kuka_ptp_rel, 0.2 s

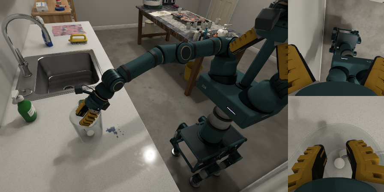R joints -7 82 6 24 -35 33 11, 892 -58 129, 71 10 -69, 14 -99 0, 35. L joints -11 10 3 83 -20 91 14, 488 213 450, 0 0 -100, 0 -100 0, 87. Torso joints 179. Camera 854 378 609, -34 -66 -67, -91 41 6

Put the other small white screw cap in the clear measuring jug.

R: PTP_REL {A1 -0.49, A2 -4.55, A3 -1.56, A4 6.85, A5 -0.63, A6 -1.88, A7 2.77}
R: GRIP(33.0)
L: PTP_REL {A1 0.00, A2 -0.07, A3 0.00, A4 0.06, A5 0.00, A6 -0.01, A7 0.01}
